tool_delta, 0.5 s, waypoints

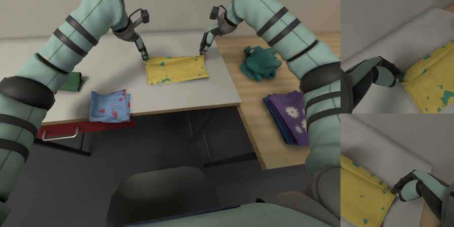R 143 348 445, -27 89 -37, -13 35 93, 0, tips 11 44 100, 17 39 102, 2 46 105. L -87 351 411, 35 89 -30, 13 -36 -92, 0, tips 14 -45 100, 19 -46 105, 6 -44 104. Base. Head -8 50. Camera 1244, 3 90 44, 100 -3 0

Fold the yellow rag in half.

R490516515506499502500t506521487i499486492m503488494 L497483515494500498500t503480487i496521489m499508495 B500500500
